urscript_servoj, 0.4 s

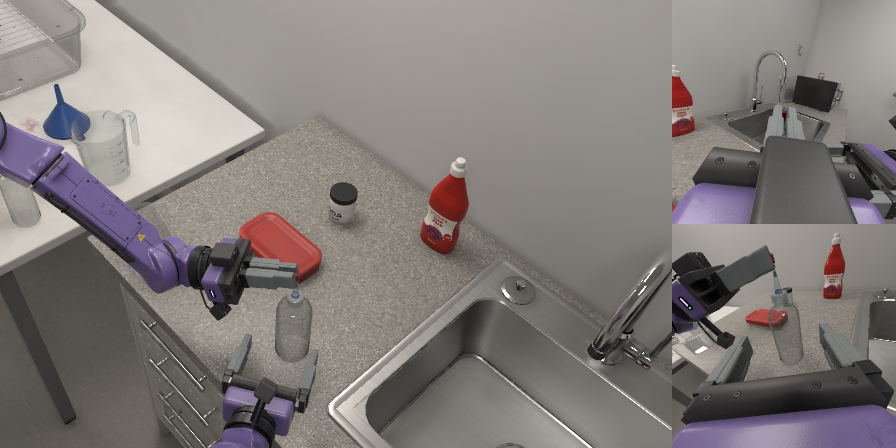R joints 110 62 41 129 -53 45 118, 538 -135 115, 84 53 -14, 53 -85 0, 94. L joints 109 17 44 94 -81 62 -21, 602 -81 202, 52 -83 22, -85 -53 -1, 7. Torso joints 781. Camera 175 -523 975, 52 44 -73, 71 -70 8
servoj([1.9234, 1.0887, 0.7084, 2.2452, -0.9278, 0.7812, 2.0589]) # right
rq_move(0) # right
servoj([1.9096, 0.2932, 0.7627, 1.6395, -1.4138, 1.0744, -0.3613]) # left
rq_move(235) # left
set_torso([0.781])

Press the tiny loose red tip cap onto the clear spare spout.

servoj([1.8939, 0.2859, 0.7597, 1.6280, -1.4208, 1.0831, -0.3652]) # left
rq_move(241) # left
